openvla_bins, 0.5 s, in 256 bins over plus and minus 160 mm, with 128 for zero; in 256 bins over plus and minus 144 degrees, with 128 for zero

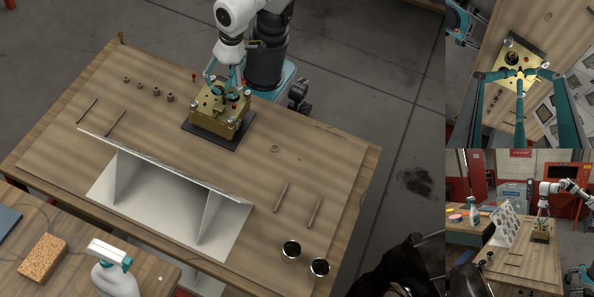R 6 -161 1423, -7 56 83, -43 73 -53, 18, tips 0 -15 199, 14 8 199, -13 8 199. Base. Camera 1250, 7 -56 -83

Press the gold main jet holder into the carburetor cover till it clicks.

128 128 128 128 128 128 3 128 134 128 124 126 128 133 126 128 128 128 128
